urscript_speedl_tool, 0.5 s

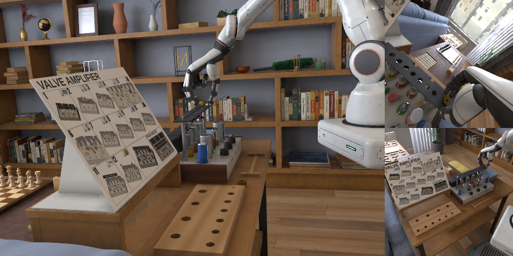R 30 183 1444, 1 100 1, -99 1 11, 36, tips 21 37 177, 34 95 178, 9 95 177, -14 57 94, -30 56 85. Base. Camera 1178, -1 20 98, 100 6 0

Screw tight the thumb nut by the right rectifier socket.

speedl(in_tool([0.001, 0.000, -0.002, 0.01, 0.00, -1.50]), a=5)
rq_move(187)
set_thumb([0.000, 0.000, 0.000])
set_index([0.000, 0.000, 0.000])
set_middle([0.000, 0.000, 0.000])
set_ring([0.000, 0.000, 0.000])
set_little([0.000, 0.000, 0.000])
set_base([0.000, 0.000, 0.000])
